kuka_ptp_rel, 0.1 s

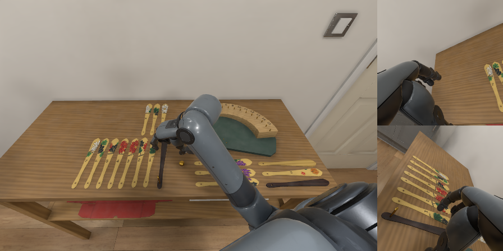R joints 6 12 -17 137 25 -99 -12, 454 -116 114, 6 -3 -100, 69 72 2, 47, tips 17 3 122, 28 91 124, 6 44 75, -13 40 66. L joints 24 61 7 129 59 -102 37, 516 320 295, 0 0 -100, -100 0 0, 96, tips 17 13 122, 29 -106 123, 6 -107 125, -18 -107 121. Torso joints 637. Base. Head -25 46. Camera 123 -34 573, 63 -29 -72, -42 -91 0

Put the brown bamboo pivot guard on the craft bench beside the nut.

R: PTP_REL {A1 -0.45, A2 -2.77, A3 0.94, A4 1.55, A5 -2.10, A6 -2.81, A7 -0.81}
R: GRIP(66.7)
R: SET_thumb({thumb_x -0.1, thumb_y -3.5, thumb_z -0.5})
R: SET_index({index_x 0.4, index_y 1.3, index_z 0.4})
L: PTP_REL {A1 -0.14, A2 -0.01, A3 0.16, A4 -0.14, A5 0.04, A6 0.08, A7 -0.20}
